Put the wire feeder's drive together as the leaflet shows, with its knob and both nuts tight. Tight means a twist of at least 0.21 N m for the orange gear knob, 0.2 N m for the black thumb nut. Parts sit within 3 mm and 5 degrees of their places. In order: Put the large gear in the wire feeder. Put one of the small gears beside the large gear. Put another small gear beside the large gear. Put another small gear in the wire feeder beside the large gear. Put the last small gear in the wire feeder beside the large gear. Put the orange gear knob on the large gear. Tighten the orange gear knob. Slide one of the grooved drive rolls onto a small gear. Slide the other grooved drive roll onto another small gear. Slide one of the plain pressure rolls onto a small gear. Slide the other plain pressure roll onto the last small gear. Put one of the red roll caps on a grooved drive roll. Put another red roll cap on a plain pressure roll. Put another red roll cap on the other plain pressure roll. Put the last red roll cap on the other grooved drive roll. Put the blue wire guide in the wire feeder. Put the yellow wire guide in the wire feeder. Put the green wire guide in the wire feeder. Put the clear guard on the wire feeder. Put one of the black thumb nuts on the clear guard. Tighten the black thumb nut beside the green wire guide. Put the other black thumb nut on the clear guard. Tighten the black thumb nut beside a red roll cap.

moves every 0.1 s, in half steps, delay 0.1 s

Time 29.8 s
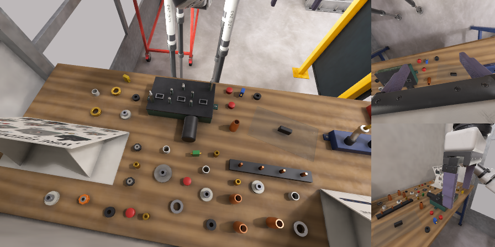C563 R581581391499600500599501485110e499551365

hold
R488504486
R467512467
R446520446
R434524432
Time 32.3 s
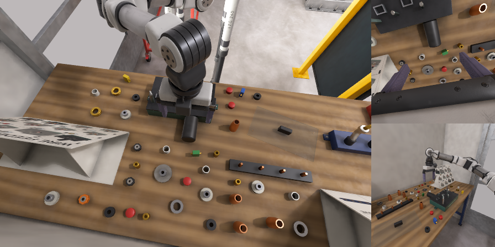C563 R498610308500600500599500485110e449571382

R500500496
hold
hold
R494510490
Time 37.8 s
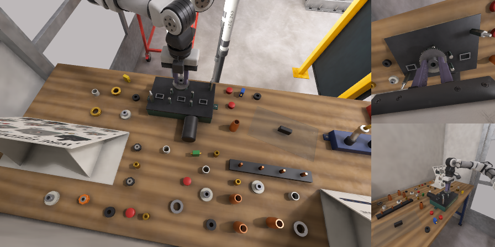C563 R495626356500600499599500485023e427578415

R502504508
hold
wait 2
R504500502
R506502506
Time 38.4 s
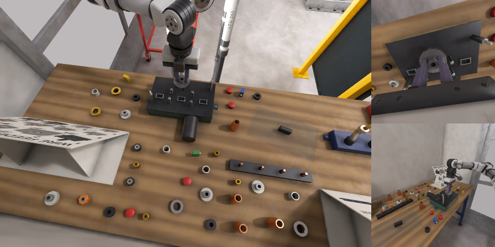C563 R495627358500600500599500485023e427579417

R506504506
R504508502
R502510500
R500510500
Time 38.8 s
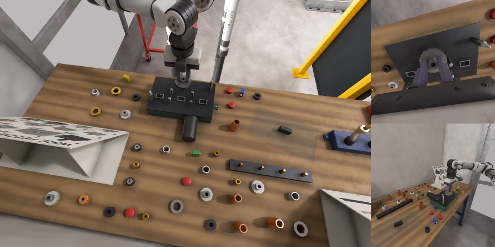C563 R497629359500600500599500485023e426580416

R498508500
R500508500
R500508500
R500510500
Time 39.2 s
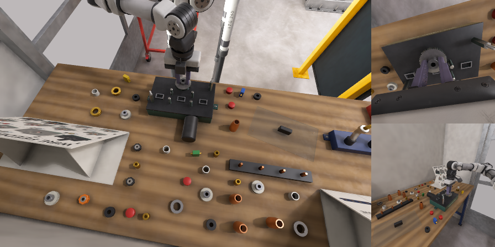C563 R497631359500600500599500485023e426581416

R500510500
R500510500
R500508500
R500508500
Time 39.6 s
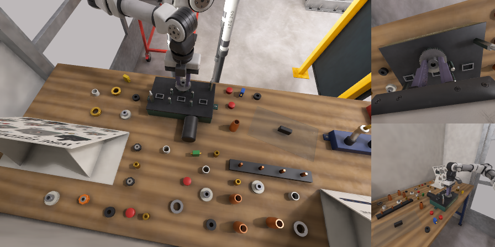C563 R497633359500600500599500485023e426582416

R500510500
R500510500
R500510500
R500508500
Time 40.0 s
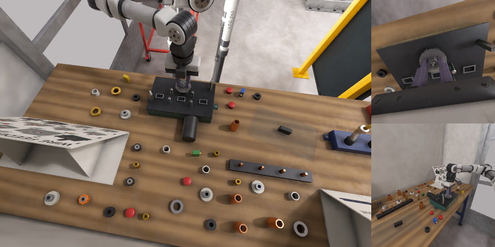C563 R497635359500600500599500485023e426583416

R500508500
R500510500
R500508500
hold
